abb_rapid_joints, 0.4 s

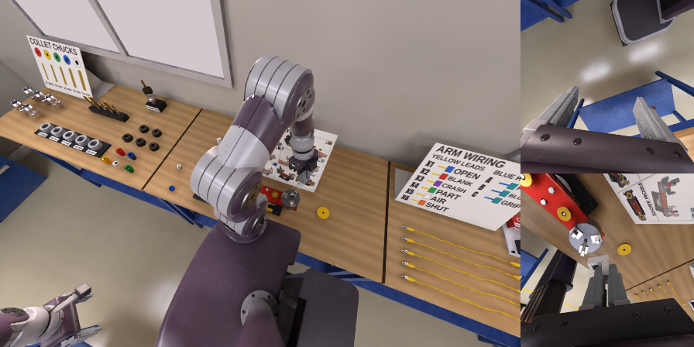R joints 104 -5 53 103 -30 38 131, -73 -431 233, -28 17 -95, -50 -87 -1, 10. L joints 1 16 40 100 0 24 56, 398 195 182, 0 0 -100, -84 54 0, 89. Torso joints 855. Base. Head -69 61. Camera -35 -62 863, 17 -46 -87, -93 -36 0
T_ROB_R: MoveAbsJ [104.4,-4.7,53.1,103.0,-30.2,38.1,130.9], vmax, fine, tool0;
T_ROB_R: g_MoveTo 9.7;
T_ROB_L: MoveAbsJ [1.2,16.1,40.5,99.6,0.0,23.7,56.3], vmax, fine, tool0;
T_ROB_L: g_MoveTo 89.3;
Set_torso [854.8];
Set_base [0.0,0.0,0.0];
Set_head [-69.2,60.6];

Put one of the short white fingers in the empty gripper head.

T_ROB_R: MoveAbsJ [104.7,0.9,57.9,99.8,-36.1,31.8,137.8], vmax, fine, tool0;
T_ROB_R: g_MoveTo 0.0;
T_ROB_L: MoveAbsJ [1.2,15.9,40.4,99.7,0.0,23.9,56.3], vmax, fine, tool0;
Set_torso [853.6];
Set_base [-0.2,0.0,0.0];
